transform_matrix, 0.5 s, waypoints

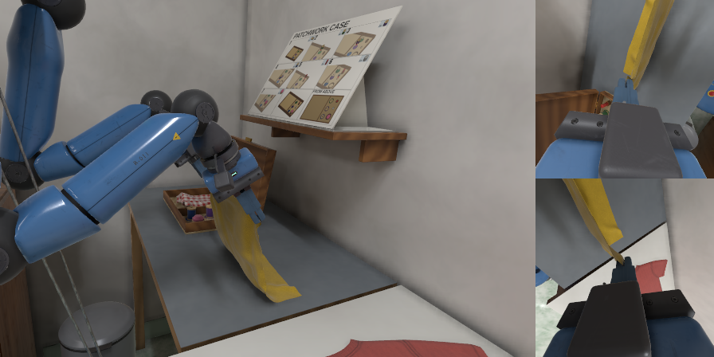R 486 -15 201, 52 16 -84, 85 4 53, 2. L 408 232 205, 60 -9 -80, -77 -34 -54, 2. Base. Camera 376 -598 420, 21 95 -24, 98 -20 6
right matrix: -0.117 0.845 0.522 0.486 0.987 0.039 0.157 -0.015 0.112 0.533 -0.839 0.201; gripper: 0.002
left matrix: 0.224 -0.770 0.597 0.408 -0.935 -0.343 -0.093 0.232 0.277 -0.537 -0.797 0.205; gripper: 0.002
base: 0.000 0.000 0.000

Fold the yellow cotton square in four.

right matrix: -0.104 0.918 0.382 0.405 0.991 0.063 0.119 -0.039 0.085 0.391 -0.916 0.146; gripper: 0.000
left matrix: 0.295 -0.841 0.453 0.327 -0.928 -0.365 -0.075 0.207 0.228 -0.398 -0.888 0.151; gripper: 0.000
